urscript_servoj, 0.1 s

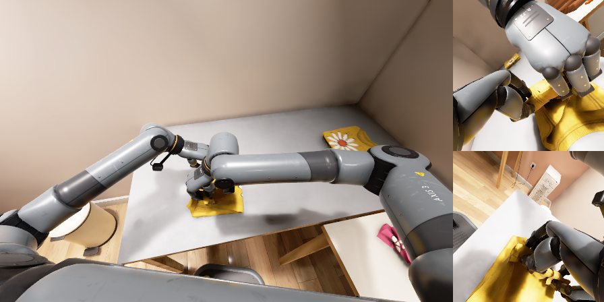R joints 63 33 -79 119 68 -61 -5, 363 103 867, 4 -19 -98, -20 96 -20, 7, tips 18 37 121, 25 60 123, 6 61 124, -13 57 121. L joints 13 54 -27 121 84 -60 -39, 466 122 868, 3 -18 -98, -21 96 -18, 5, tips 17 -38 122, 25 -59 124, 6 -60 124, -13 -56 121. Torso joints 658. Base. Camera 126 8 1407, 62 7 -78, 11 -99 0
servoj([1.1081, 0.5794, -1.3846, 2.0696, 1.1953, -1.0724, -0.0937]) # right
rq_move(237) # right
set_thumb([0.018, 0.037, 0.121]) # right
set_index([0.025, 0.060, 0.123]) # right
set_middle([0.006, 0.061, 0.124]) # right
set_ring([-0.013, 0.057, 0.121]) # right
servoj([0.2304, 0.9479, -0.4636, 2.1128, 1.4588, -1.0447, -0.6802]) # left
rq_move(241) # left
set_thumb([0.017, -0.038, 0.122]) # left
set_index([0.025, -0.059, 0.124]) # left
set_middle([0.006, -0.060, 0.124]) # left
set_ring([-0.013, -0.056, 0.121]) # left
set_torso([0.658])
set_base([0.000, 0.000, 0.0000])

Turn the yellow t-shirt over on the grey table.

servoj([1.0980, 0.5436, -1.4220, 2.0281, 1.1597, -1.0442, -0.0900]) # right
rq_move(255) # right
set_thumb([0.018, 0.041, 0.120]) # right
set_index([0.025, 0.058, 0.123]) # right
set_ring([-0.014, 0.058, 0.121]) # right
servoj([0.1989, 0.9423, -0.4667, 2.0833, 1.4669, -1.0211, -0.7416]) # left
rq_move(255) # left
set_thumb([0.018, -0.043, 0.120]) # left
set_index([0.025, -0.055, 0.123]) # left
set_middle([0.006, -0.058, 0.123]) # left
set_ring([-0.013, -0.055, 0.121]) # left
set_base([0.000, 0.000, 0.0002])
